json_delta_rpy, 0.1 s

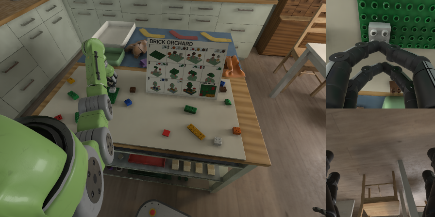R 308 -527 824, 3 -21 -98, 99 12 0, 126, tips 18 -74 147, 18 74 147, -18 74 147, -18 -74 147. L 602 569 921, 19 7 -98, -34 94 0, 0, tips 18 2 145, 18 -7 147, -18 -1 145, -18 7 148. Base. Head 23 51. Camera 105 31 1515, 57 24 -78, 38 -92 0

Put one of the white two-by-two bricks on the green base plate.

{"right": {"position": {"x": -0.5, "y": -0.2, "z": 0.1}}, "left": {"position": {"x": -0.5, "y": -0.2, "z": 0.5}, "thumb": {"thumb_x": 0.0, "thumb_y": 12.2, "thumb_z": 2.2}, "index": {"index_x": 0.0, "index_y": -13.3, "index_z": 3.2}, "middle": {"middle_x": 0.0, "middle_y": -15.2, "middle_z": 4.1}, "ring": {"ring_x": 0.0, "ring_y": 15.3, "ring_z": 4.2}}}
